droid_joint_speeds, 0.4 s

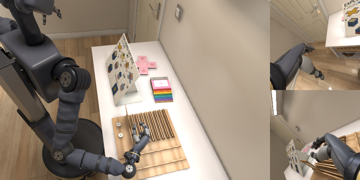R joints -42 15 63 93 137 -79 -17, 209 -485 156, 54 84 -7, 83 -52 18, 16, tips 15 32 124, 23 62 126, 6 62 125, -10 40 66, -21 39 59. L joints 61 124 -40 142 102 -59 30, 317 374 342, 0 0 -100, -100 0 0, 96, tips 15 12 123, 21 -106 124, 4 -106 125, -13 -107 122, -28 -104 102. Torso joints 719. Base. Camera -168 -729 1002, 50 38 -78, 66 -75 6

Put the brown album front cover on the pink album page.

[0.05, -0.26, -0.11, -0.10, -0.06, -0.07, -0.14, 0.83, 0.000, 0.000, 0.000, 0.000, 0.000, 0.000, 0.000, 0.000, 0.000, 0.000, 0.000, 0.000, 0.000, 0.000, 0.000, 0.00, 0.00, 0.00, 0.00, 0.00, 0.00, 0.00, 0.00, 0.000, 0.000, 0.000, 0.000, 0.000, 0.000, 0.000, 0.000, 0.000, 0.000, 0.000, 0.000, 0.000, 0.000, 0.000, 0.000, 0.000, 0.000, 0.000]
